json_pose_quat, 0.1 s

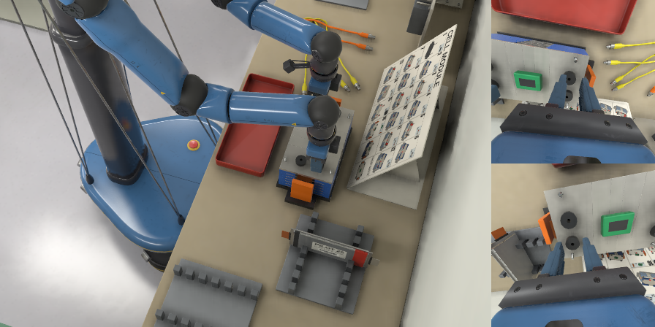R 594 -168 142, 3 1 -100, -2 100 1, 37. L 550 8 146, 1 0 -100, 4 100 0, 27. Base. Camera 704 -1035 1677, -16 46 -87, 95 31 -2
{"right": {"position": [0.594, -0.168, 0.142], "rotation": [0.014, -0.009, 1.000, 0.006], "gripper": 0.037}, "left": {"position": [0.550, 0.008, 0.146], "rotation": [0.004, 0.018, 1.000, -0.001], "gripper": 0.027}, "base": [0.000, 0.000, 0.000]}

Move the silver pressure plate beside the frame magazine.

{"right": {"position": [0.586, -0.164, 0.151], "rotation": [0.069, -0.079, 0.994, 0.040]}, "left": {"position": [0.546, 0.044, 0.168], "rotation": [0.019, 0.066, 0.998, -0.007], "gripper": 0.007}}
